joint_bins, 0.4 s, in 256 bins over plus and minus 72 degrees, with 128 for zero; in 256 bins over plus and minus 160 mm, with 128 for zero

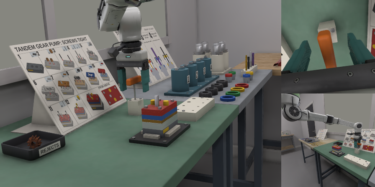R joints 17 87 111 56 -101 -70 42, 747 -453 933, -1 -3 -100, 92 -39 0, 75. Torso joints 483. Base. Camera 612 724 1169, 10 -97 -21, -99 -8 -6

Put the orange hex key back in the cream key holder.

127 135 129 132 123 126 126 203 128 128 128 128
